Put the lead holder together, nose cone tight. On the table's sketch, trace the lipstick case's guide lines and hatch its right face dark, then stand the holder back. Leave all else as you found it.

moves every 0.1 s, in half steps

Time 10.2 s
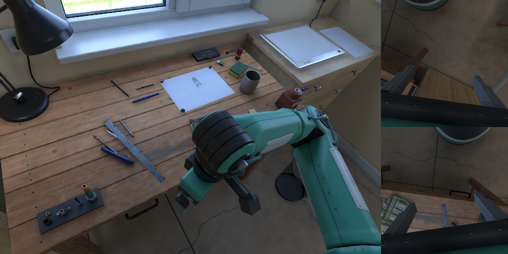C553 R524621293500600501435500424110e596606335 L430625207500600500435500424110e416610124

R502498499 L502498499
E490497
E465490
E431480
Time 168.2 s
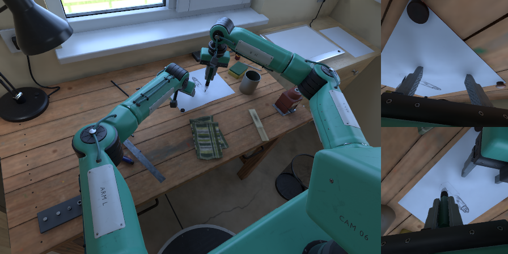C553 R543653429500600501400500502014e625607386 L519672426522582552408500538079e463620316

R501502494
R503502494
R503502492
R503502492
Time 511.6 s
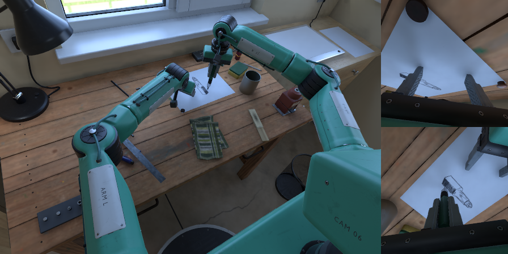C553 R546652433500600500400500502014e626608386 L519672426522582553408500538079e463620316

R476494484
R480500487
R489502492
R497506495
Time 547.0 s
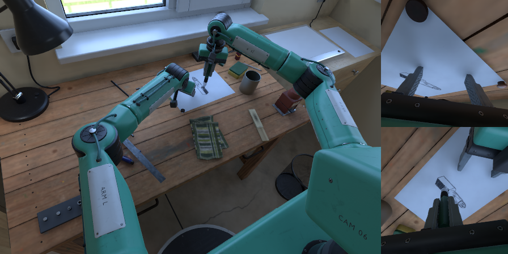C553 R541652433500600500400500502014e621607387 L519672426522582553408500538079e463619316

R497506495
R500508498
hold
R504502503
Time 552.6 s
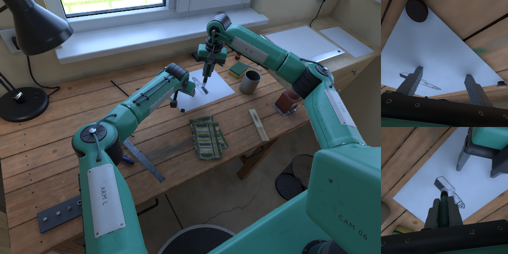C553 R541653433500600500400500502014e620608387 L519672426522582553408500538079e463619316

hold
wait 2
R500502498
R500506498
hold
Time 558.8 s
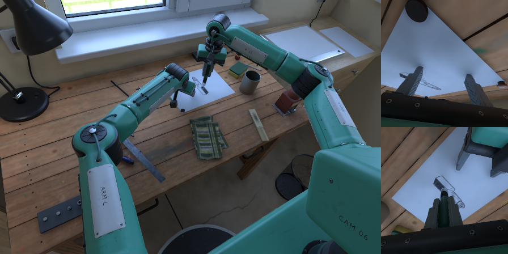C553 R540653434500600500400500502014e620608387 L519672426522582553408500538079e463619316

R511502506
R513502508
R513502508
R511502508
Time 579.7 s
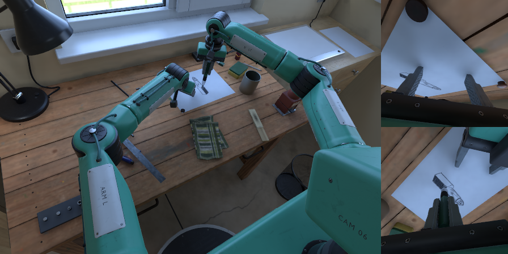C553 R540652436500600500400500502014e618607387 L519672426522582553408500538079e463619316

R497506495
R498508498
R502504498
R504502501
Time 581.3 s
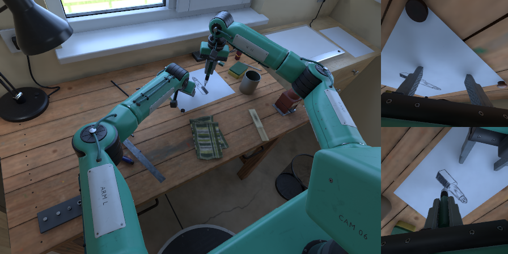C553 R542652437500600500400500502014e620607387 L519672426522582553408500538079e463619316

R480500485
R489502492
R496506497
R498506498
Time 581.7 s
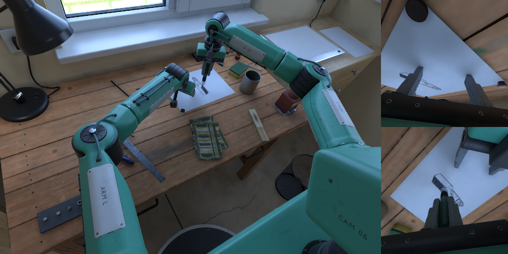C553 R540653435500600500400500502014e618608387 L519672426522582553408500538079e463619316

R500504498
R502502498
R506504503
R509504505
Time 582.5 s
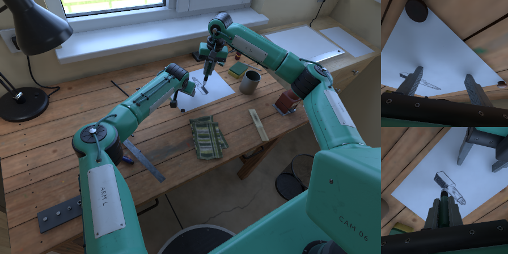C553 R542653437499600500400499502014e620608387 L519672426522582553408500538079e463619316

hold
hold
R502498500
R500492498
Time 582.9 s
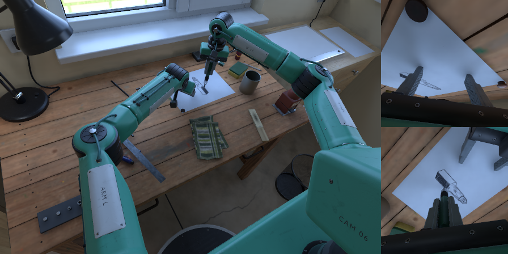C553 R543653438500600500400500502014e620608387 L519672426522582553408500538079e463619316

R487490490
R476492482
R480498485
R489502490
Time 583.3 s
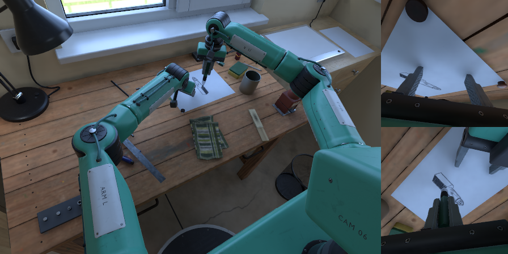C553 R540652436500600500400500502014e618608387 L519672426522582553408500538079e463619316

R497502495
R498500498
hold
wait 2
R500502498
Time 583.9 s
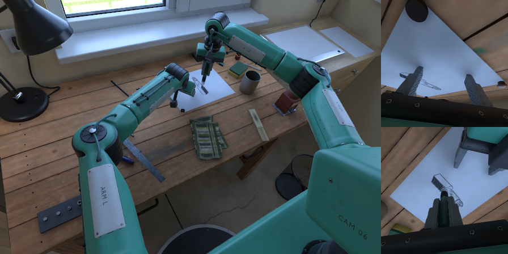C553 R539653435500600500400500502014e618608387 L519672426522582553408500538079e463619316

R500506500
hold
R502504500
R508504503
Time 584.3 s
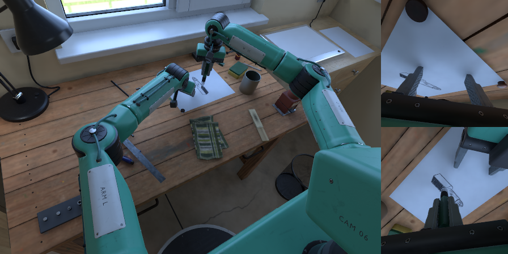C553 R539653436500600500400500502014e618608387 L519672426522582553408500538079e463619316

R511504506
R513504508
R513504508
R515504508
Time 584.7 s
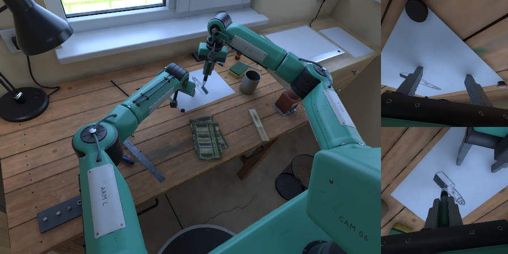C553 R541653437499600500400499502014e619608387 L519672426522582553408500538079e463619316

R515504508
hold
hold
R502498498
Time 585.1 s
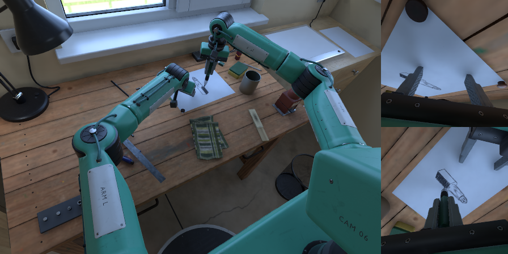C553 R543653438499600500400499502014e620608387 L519672426522582553408500538079e463619316

R499492496
R485492490
R474494484
R480500485
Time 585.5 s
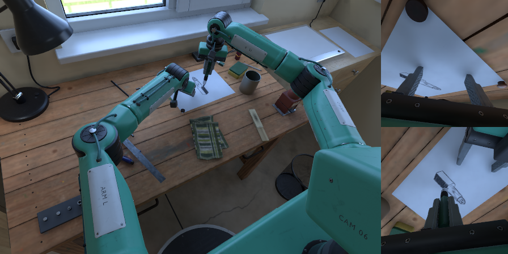C553 R541652437500600500400500502014e618608387 L519672426522582553408500538079e463619316

R489502490
R497504495
R498506498
R502504500
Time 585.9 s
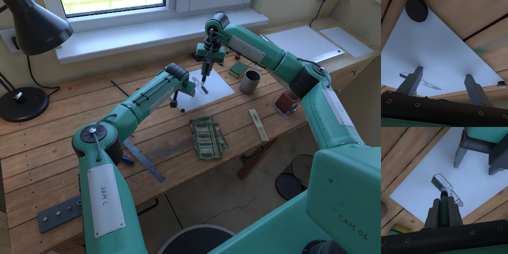C553 R539653436500600500400500502014e618608387 L519672426522582553408500538079e463619316

R504504501
R508502503
R511502506
R513502508
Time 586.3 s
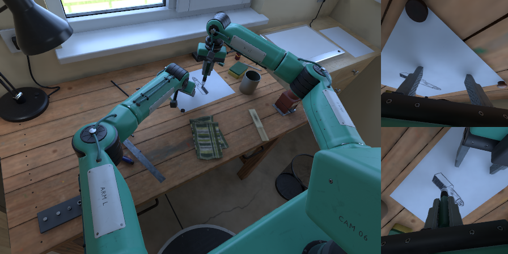C553 R540653436500600500400500502014e619608387 L519672426522582553408500538079e463619316

R513504508
R511504508
R511504506
hold
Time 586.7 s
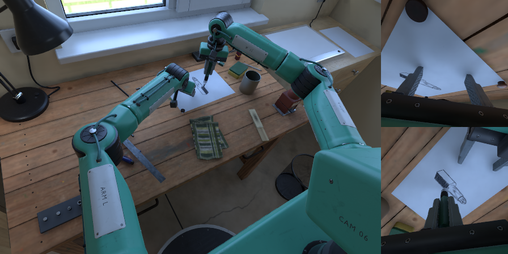C553 R542653438499600500400499502014e620608387 L519672426522582553408500538079e463619316

hold
R502498500
R498492498
R485492490
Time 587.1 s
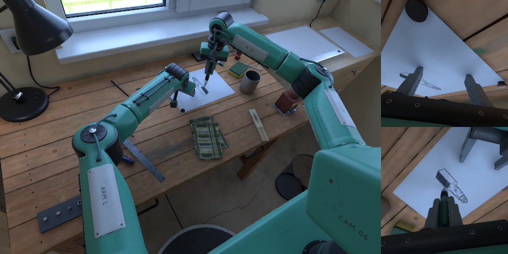C553 R543653438500600500400500502014e620608387 L519672426522582553408500538079e463619316

R476492482
R480498485
R489502490
R497506495
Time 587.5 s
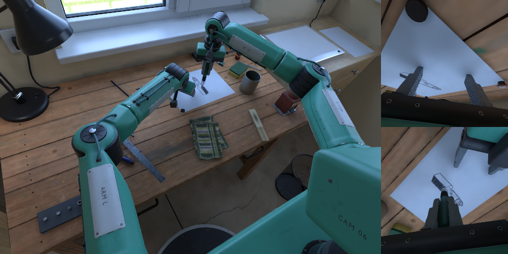C553 R539653436500600500400500502014e618608387 L519672426522582553408500538079e463619316

R500506498
hold
R502502500
R508504503
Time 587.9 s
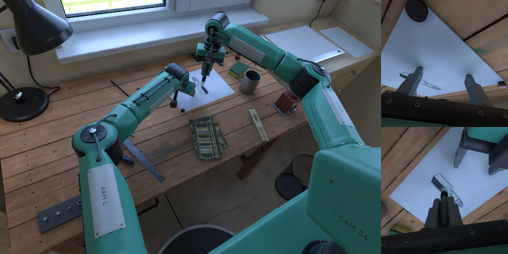C553 R539653436500600500400500502014e618608387 L519672426522582553408500538079e463619316

R511504506
R513504508
R513504508
R513504510
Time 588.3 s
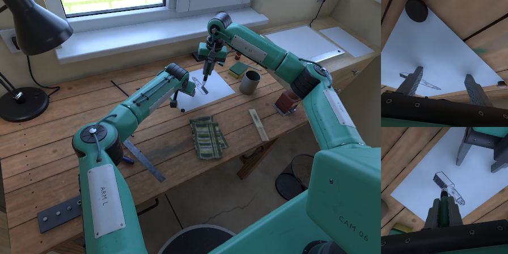C553 R541653437499600500400499502014e619608387 L519672426522582553408500538079e463619316

R511504510
R509504505
hold
R502498498
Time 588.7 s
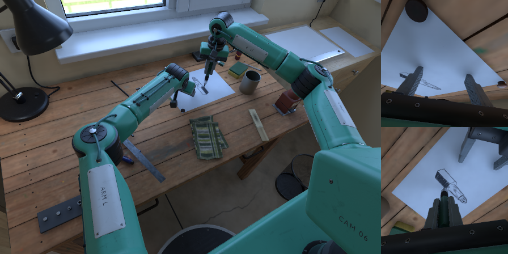C553 R543653438499600500400499502014e620608387 L519672426522582553408500538079e463619316

R497492495
R485492490
R476494482
R480498485
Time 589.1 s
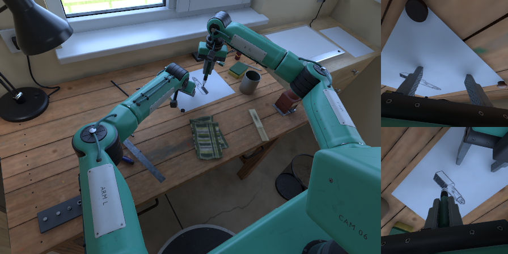C553 R540652437500600500400500502014e618608387 L519672426522582553408500538079e463619316

R491502493
R496504497
R500506498
hold
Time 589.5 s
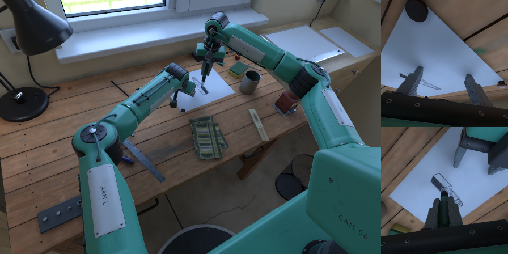C553 R539653436500600500400500502014e617608387 L519672426522582553408500538079e463619316

R502502500
R508504503
R511504506
R515504508
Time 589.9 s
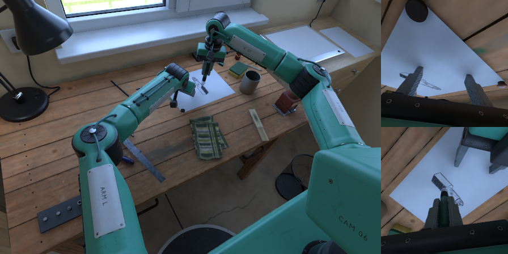C553 R540653436499600500400499502014e618608387 L519672426522582553408500538079e463619316

R513504510
R513504508
R511504508
R507504505
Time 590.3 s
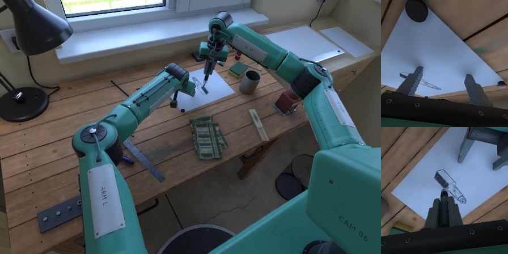C553 R542653438499600500400499502014e619608387 L519672426522582553408500538079e463619316

R504502503
R502496500
R499492496
R486490488
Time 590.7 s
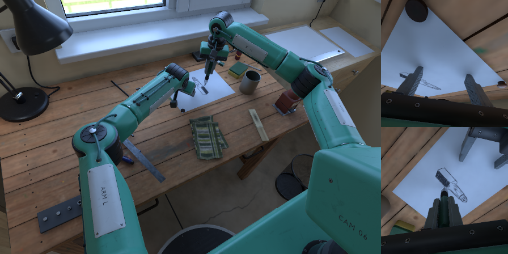C553 R543653439500600500400500502014e619608387 L519672426522582553408500538079e463619316

R474492482
R478498487
R489502492
hold
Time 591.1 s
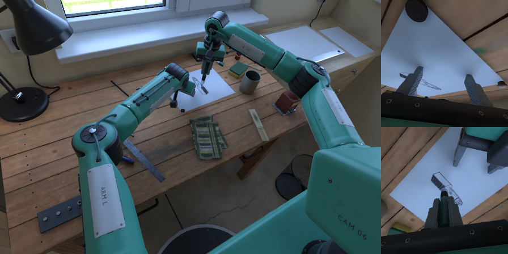C553 R539652436500600500400500502014e617608387 L519672426522582553408500538079e463619316

hold
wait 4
R501500496
R501502496
R501506496
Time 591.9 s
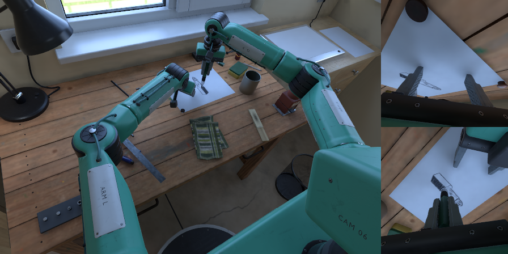C553 R539653436500600500400500502014e617608387 L519672426522582553408500538079e463619316

R500504498
R504502501
R508502503
R511502506
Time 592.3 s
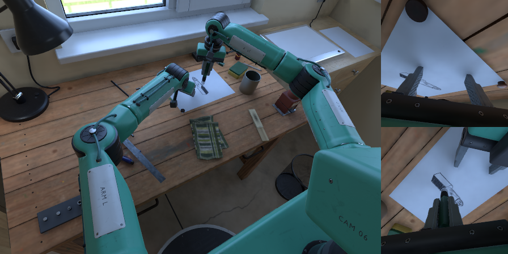C553 R540653436500600500400500502014e618608387 L519672426522582553408500538079e463619316

R511502508
R511502508
R511502508
R509502507
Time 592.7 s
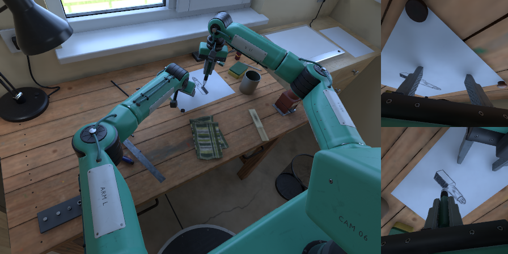C553 R542653438500600500400500502014e619608387 L519672426522582553408500538079e463619316

R505502505
R502502500
R500496498
R497490495
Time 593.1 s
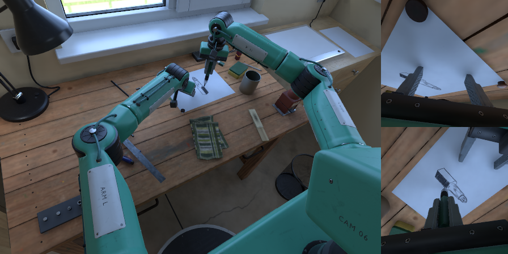C553 R543653439500600500400500502014e619608387 L519672426522582553408500538079e463619316

R486490488
R477492478
R481498481
R489502490
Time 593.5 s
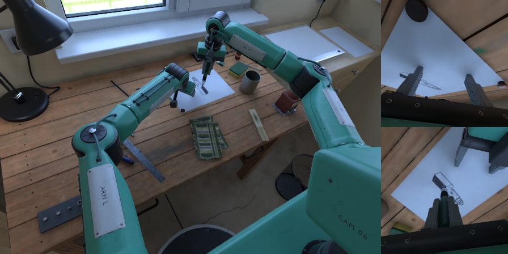C553 R539652436500600500400500502014e618607387 L519672426522582553408500538079e463619316

R499506496
R500508498
R502504500
R502502500
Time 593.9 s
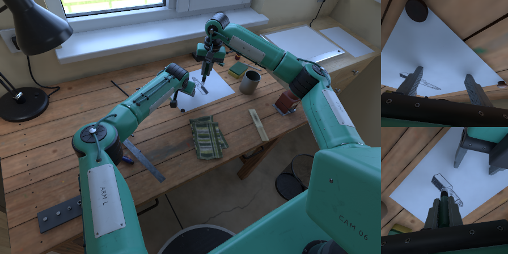C553 R539653436500600500400500502014e618608387 L519672426522582553408500538079e463619316

R505502505
R511502508
R513504510
R513504508
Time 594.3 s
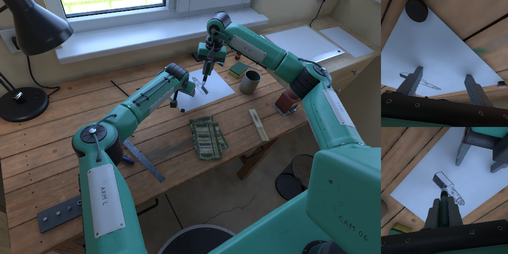C553 R541653437499600500400499502014e619608387 L519672426522582553408500538079e463619316

R511504508
R511504508
hold
R504502501
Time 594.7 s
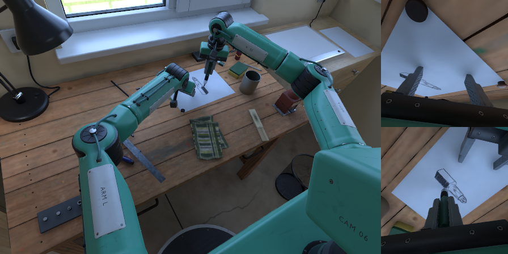C553 R543653438499600500400499502014e620608387 L519672426522582553408500538079e463619316

R502496498
R499490496
R488490486
R477494476
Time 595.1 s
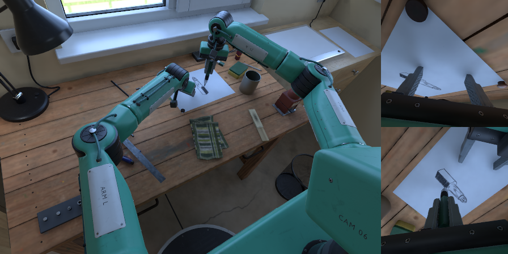C553 R542652437500600500400500502014e619607387 L519672426522582553408500538079e463619316

R481498481e488494500
R491502491
R498504498
R500508498
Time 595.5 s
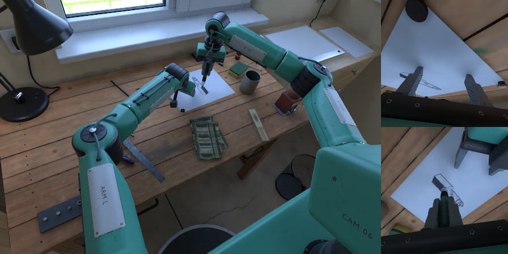C553 R540653435500600500400500502014e618607387 L519672426522582553408500538079e463619316

R500504498
R502502500
R506502503
R511502508
